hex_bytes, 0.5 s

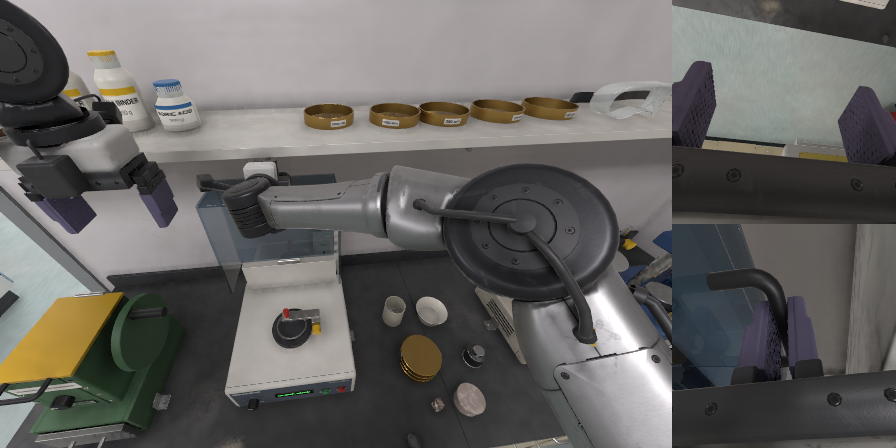R -144 264 471, -10 22 97, -1 -98 22, 10. L -273 192 244, 0 100 0, 99 0 11, 94. Base. Camera 1738, 0 65 76, 100 0 0

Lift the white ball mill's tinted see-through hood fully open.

7FB7F480B80A803802BF1800800800800800800000800800800
